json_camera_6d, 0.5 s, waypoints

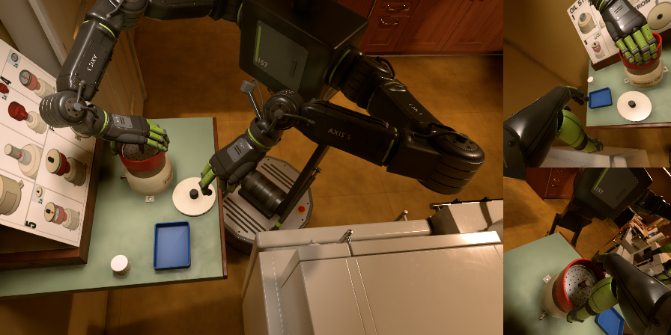R -282 -53 855, -7 52 85, 92 -29 25, 96, tips 20 -10 124, 20 113 120, 2 110 124, -13 105 122, -28 104 103. L -54 26 763, -9 54 84, 86 -38 33, 83, tips 15 3 124, 24 -96 125, 7 -96 125, -10 -40 66, -22 -39 60. Base. Camera 879, 8 -52 -85
{"right": {"position": [-0.282, -0.053, 0.855], "rotation": [-0.377, -0.806, 0.456, 0.924, -0.291, 0.250], "gripper": 0.096, "thumb": [0.020, -0.010, 0.124], "index": [0.020, 0.113, 0.120], "middle": [0.002, 0.110, 0.124], "ring": [-0.013, 0.105, 0.122], "little": [-0.028, 0.104, 0.103]}, "left": {"position": [-0.054, 0.026, 0.763], "rotation": [-0.495, -0.755, 0.430, 0.865, -0.378, 0.331], "gripper": 0.083, "thumb": [0.015, 0.003, 0.124], "index": [0.024, -0.096, 0.125], "middle": [0.007, -0.096, 0.125], "ring": [-0.010, -0.040, 0.066], "little": [-0.022, -0.039, 0.060]}, "base": [0.000, 0.000, 0.000]}

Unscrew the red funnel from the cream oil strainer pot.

{"right": {"position": [-0.277, -0.049, 0.855], "rotation": [-0.990, -0.138, -0.001, 0.117, -0.849, 0.515], "gripper": 0.093, "thumb": [0.012, 0.022, 0.127], "index": [0.021, 0.096, 0.126], "middle": [0.005, 0.093, 0.126], "ring": [-0.013, 0.103, 0.123], "little": [-0.028, 0.105, 0.102]}, "left": {"position": [-0.055, 0.027, 0.763], "rotation": [-0.495, -0.755, 0.430, 0.865, -0.378, 0.330], "gripper": 0.083, "thumb": [0.015, 0.003, 0.124], "index": [0.024, -0.096, 0.125], "middle": [0.007, -0.096, 0.125], "ring": [-0.010, -0.040, 0.066], "little": [-0.021, -0.039, 0.060]}, "base": [0.000, 0.000, 0.000]}
